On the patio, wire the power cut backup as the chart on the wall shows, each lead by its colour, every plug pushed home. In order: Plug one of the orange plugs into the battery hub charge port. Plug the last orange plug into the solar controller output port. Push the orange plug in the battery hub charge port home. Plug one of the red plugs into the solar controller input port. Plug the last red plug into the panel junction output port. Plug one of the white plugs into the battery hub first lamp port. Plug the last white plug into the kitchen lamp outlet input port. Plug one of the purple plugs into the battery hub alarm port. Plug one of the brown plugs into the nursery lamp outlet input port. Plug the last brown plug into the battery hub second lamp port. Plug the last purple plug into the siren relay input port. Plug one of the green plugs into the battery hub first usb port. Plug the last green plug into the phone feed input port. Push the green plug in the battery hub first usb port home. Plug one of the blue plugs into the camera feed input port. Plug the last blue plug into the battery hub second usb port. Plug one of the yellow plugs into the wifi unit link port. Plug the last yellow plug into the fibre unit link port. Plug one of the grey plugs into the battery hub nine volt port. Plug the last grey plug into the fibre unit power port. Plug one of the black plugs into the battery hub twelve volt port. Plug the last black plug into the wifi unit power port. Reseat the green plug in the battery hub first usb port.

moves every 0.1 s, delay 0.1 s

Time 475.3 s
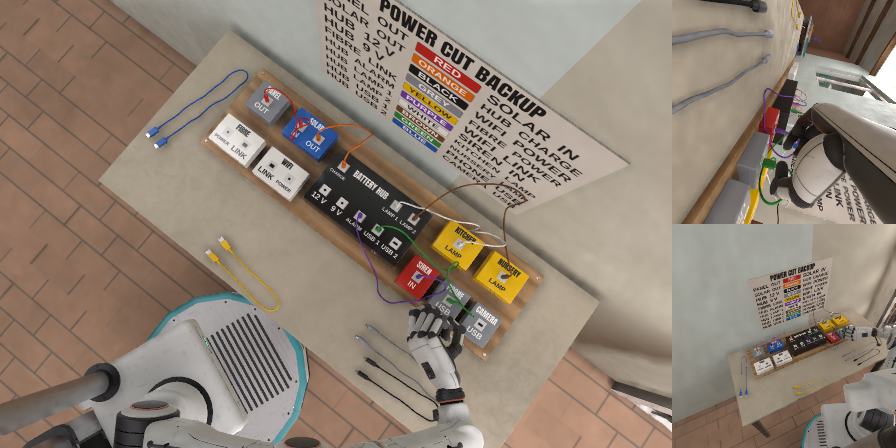C581 R564798243548541578417493555012t524543654i525591657m509562605r486557594l470555584e481706181

R496497500t500503499i500496498m500500498r500500497l500500498
R493492501t500501500i500499500m500499500r500500499l500500501
R489487502t501504499i501496499m500500498r500500498l500500498
R486483504t501506498i501494498m500500495r500500496l501501496
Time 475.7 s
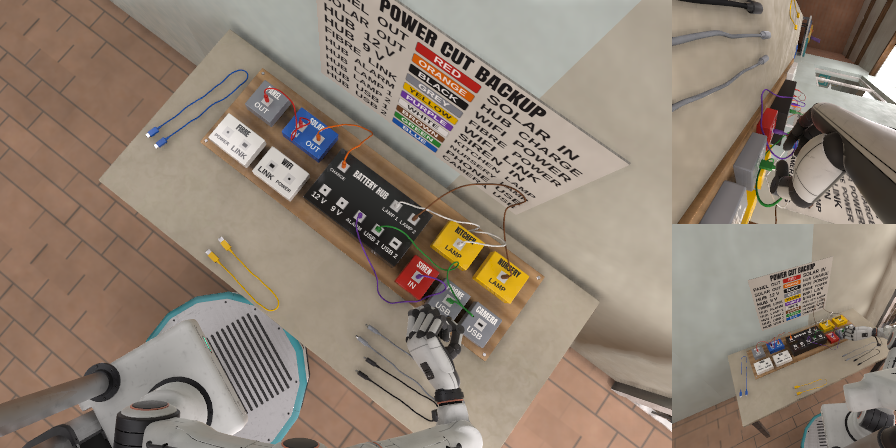C581 R563796244548541578417493555009t524545654i525588655m509562604r486557592l470555583e480704181

R485482506499499500500t500499501i500501501m500500501r500500501l500500501
R483483510m500500503r500500503
R480487515i499504502r500500503l500500503
R478491520r500500501
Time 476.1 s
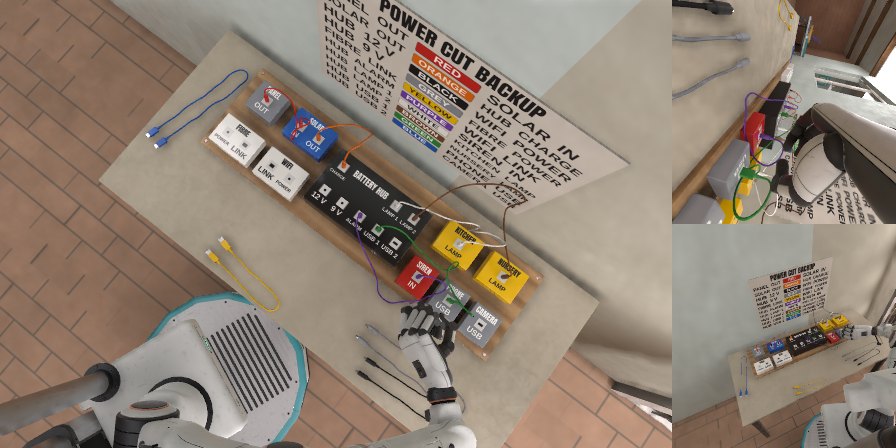C581 R556788246548542577417493555008t525546654i525588656m509561604r486557593l470555584e474695183

R478494524
R477496526
R478497524
R480497522
